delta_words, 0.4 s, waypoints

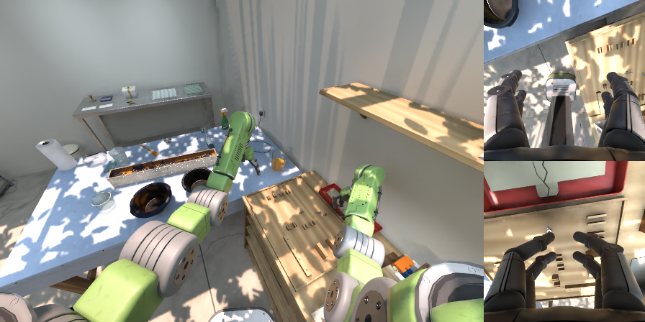R 488 715 411, 0 100 -1, 29 -1 -96, 28, tips 18 -22 146, 18 22 147, -18 22 147, -18 -22 147. L 1 552 519, 0 100 0, 100 0 6, 126, tips 18 74 147, 18 -74 147, -18 -74 147, -18 74 147. Base. Camera 845, 0 69 73, 100 0 0

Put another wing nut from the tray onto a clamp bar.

R left 28 down 52 away 38 ccw 6t500500500i500500500m500500500r500500500 L right 0 tipaway 0 B500500500
